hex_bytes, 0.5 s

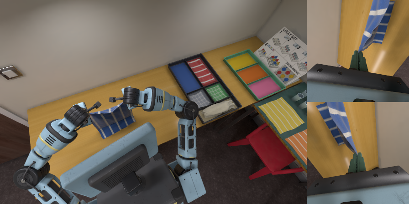R -110 795 430, -18 89 41, -36 -45 82, 1. L -324 794 335, -18 89 41, 36 45 -81, 2. Base. Camera 1943, 4 89 46, 100 -4 0

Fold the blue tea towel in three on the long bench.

8178BCA388B1803801FFF816759A2E7387F3807FFF800800800
